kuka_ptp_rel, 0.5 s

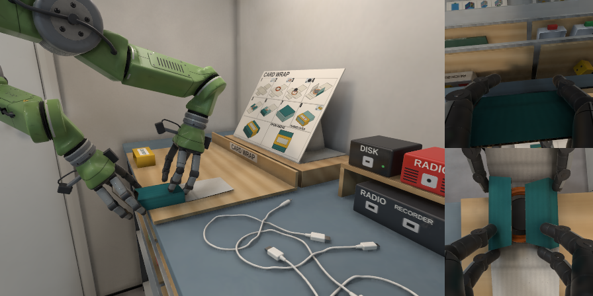R joints -16 33 28 14 46 -119 -33, 508 -52 48, -38 -1 -93, 1 100 -1, 55, tips 19 -36 146, 18 36 147, -18 33 146, -18 -34 147. L joints -55 -36 67 48 -11 -76 -9, 401 -46 19, 55 5 -83, 6 99 10, 69, tips 19 53 151, 18 -32 151, -18 -56 150, -18 57 150. Torso joints 839. Base. Camera 365 -675 308, 39 88 -27, 91 -41 -3

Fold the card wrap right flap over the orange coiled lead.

R: PTP_REL {A1 0.01, A2 -0.23, A3 0.28, A4 0.03, A5 0.05, A6 -0.09, A7 0.04}
R: GRIP(55.7)
R: SET_middle({middle_x 0.0, middle_y 1.2, middle_z -0.3})
R: SET_ring({ring_x 0.0, ring_y -1.2, ring_z -0.2})
L: PTP_REL {A1 -0.08, A2 -0.02, A3 0.02, A4 0.00, A5 -0.02, A6 -0.05, A7 0.09}
L: GRIP(126.1)
L: SET_thumb({thumb_x 0.0, thumb_y 24.6, thumb_z -10.1})
L: SET_index({index_x 0.0, index_y -40.0, index_z -10.4})
L: SET_middle({middle_x 0.0, middle_y -42.2, middle_z -10.5})
L: SET_ring({ring_x 0.0, ring_y 42.2, ring_z -12.5})
